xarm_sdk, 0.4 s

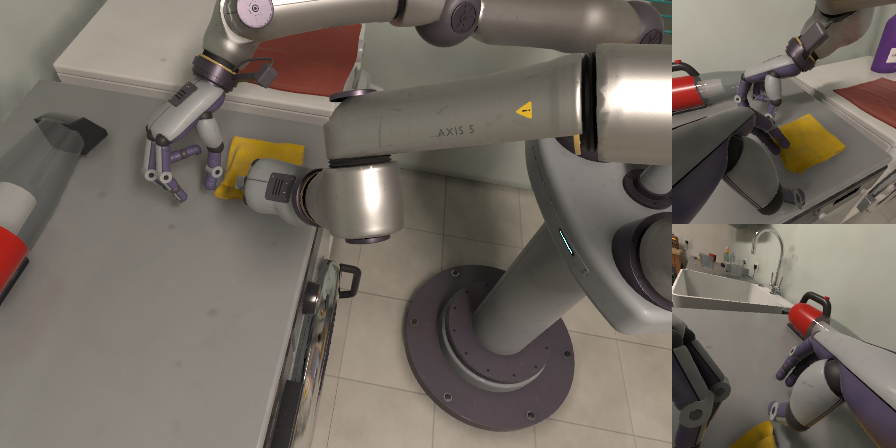R 754 21 42, -3 38 -92, 86 47 17, 30, tips 16 28 137, 25 75 138, 5 75 137, -11 30 88. L 611 42 49, -16 -47 -87, -94 34 -1, 60, tips 16 -13 137, 26 -90 138, 6 -89 138, -11 -31 88. Camera 608 453 574, -9 -55 -83, -100 8 5
right.set_servo_cartesian([753.9, 20.9, 42.5, 169.4, -20.0, 122.4])
right.set_gripper_position(244)
right.move_thumb(16.4, 27.8, 136.6)
right.move_index(24.6, 74.6, 137.6)
right.move_middle(5.5, 74.7, 137.5)
right.move_ring(-10.9, 30.4, 88.2)
left.set_servo_cartesian([610.9, 42.1, 49.4, -179.5, -29.7, -110.4])
left.set_gripper_position(482)
left.move_thumb(16.5, -13.2, 136.9)
left.move_index(26.0, -89.5, 138.0)
left.move_middle(5.5, -89.5, 137.6)
left.move_ring(-10.9, -30.5, 87.8)

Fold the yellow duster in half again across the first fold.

right.set_servo_cartesian([737.8, -5.9, 45.7, 169.4, -20.1, 119.6])
right.move_thumb(16.0, 27.8, 136.5)
right.move_index(24.4, 74.7, 137.6)
right.move_middle(5.5, 74.9, 137.4)
right.move_ring(-10.9, 30.5, 88.3)
left.set_servo_cartesian([611.4, 38.9, 45.6, -179.5, -29.7, -110.4])
left.set_gripper_position(478)
left.move_thumb(16.6, -14.1, 136.9)
left.move_index(26.1, -89.7, 138.0)
left.move_middle(5.5, -89.7, 137.6)
left.move_ring(-10.9, -30.5, 87.9)
